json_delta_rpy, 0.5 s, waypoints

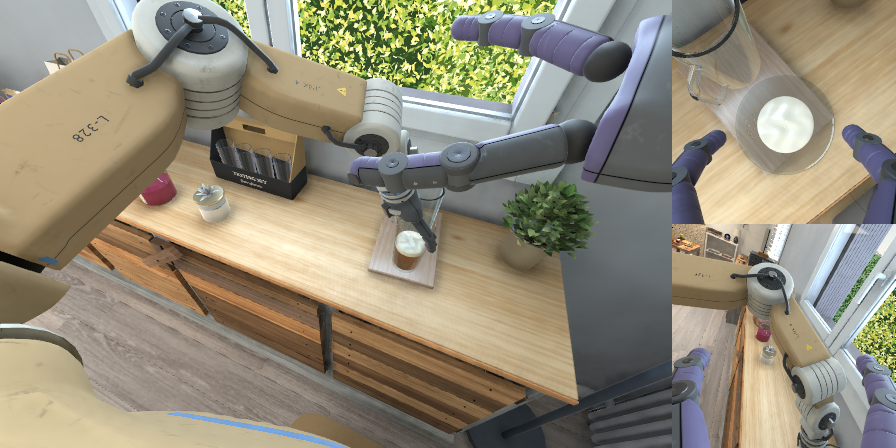R 300 54 512, 27 94 -20, 92 -19 34, 126, tips 0 -74 146, 0 74 147. L 526 49 148, 35 -24 -91, -57 -82 0, 104, tips 0 60 146, 0 -60 146. Camera 93 31 591, 63 28 -73, 40 -92 0

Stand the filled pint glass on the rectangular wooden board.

{"right": {"position": {"x": -0.6, "y": 0.7, "z": 0.3}, "rotation": {"roll": 0.0, "pitch": -0.1, "yaw": 0.0}}, "left": {"position": {"x": -48.6, "y": 33.8, "z": 55.0}, "rotation": {"roll": -3.9, "pitch": -5.8, "yaw": 0.3}, "thumb": {"thumb_x": 0.0, "thumb_y": 0.2, "thumb_z": -0.1}, "index": {"index_x": 0.0, "index_y": 0.4, "index_z": 0.1}}}
